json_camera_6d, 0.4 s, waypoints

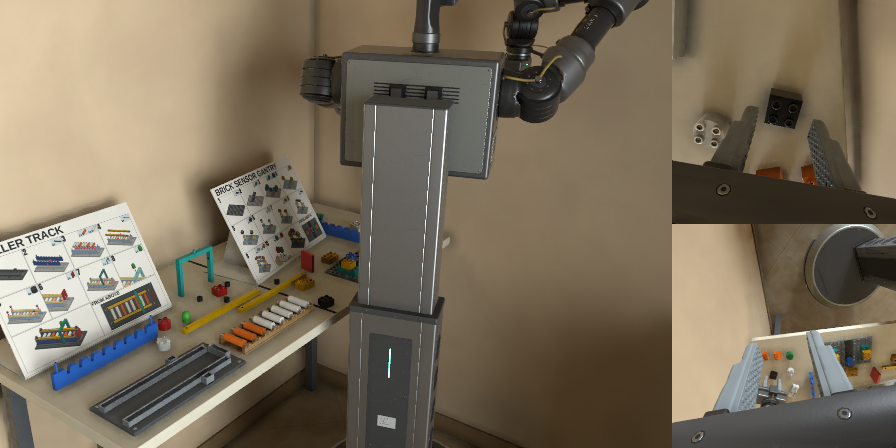R 491 -334 1847, -2 93 36, -49 31 -81, 41. L 209 -22 2310, -2 93 36, 86 -17 48, 46. Base. Camera 855, 2 -93 -36
{"right": {"position": [0.491, -0.334, 1.847], "rotation": [0.869, 0.192, -0.456, -0.495, 0.305, -0.814], "gripper": 0.041}, "left": {"position": [0.209, -0.022, 2.310], "rotation": [-0.508, -0.316, 0.802, 0.861, -0.169, 0.479], "gripper": 0.046}, "base": [0.000, 0.000, 0.000]}

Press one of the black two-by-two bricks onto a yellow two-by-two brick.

{"right": {"position": [0.489, -0.335, 1.847], "rotation": [0.869, 0.192, -0.456, -0.495, 0.305, -0.814], "gripper": 0.041}, "left": {"position": [0.208, -0.020, 2.312], "rotation": [-0.510, -0.321, 0.798, 0.860, -0.173, 0.480], "gripper": 0.046}, "base": [0.000, 0.000, 0.000]}
